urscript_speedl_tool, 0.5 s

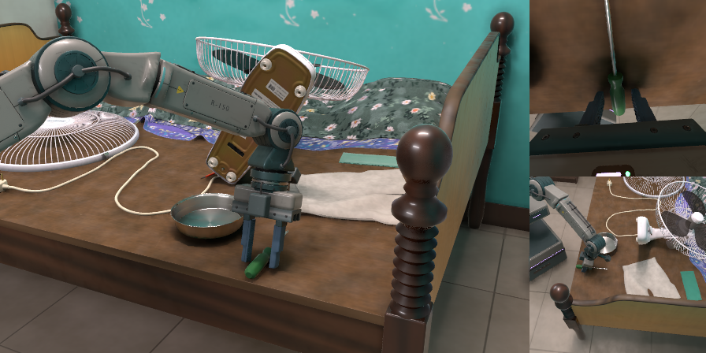R -18 508 845, -14 94 -31, 91 0 -41, 42. Camera 1007, -1 39 92, 100 2 0

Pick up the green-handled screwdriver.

speedl(in_tool([-0.003, 0.001, -0.003, 0.00, 1.08, 0.00]), a=5)
rq_move(158)
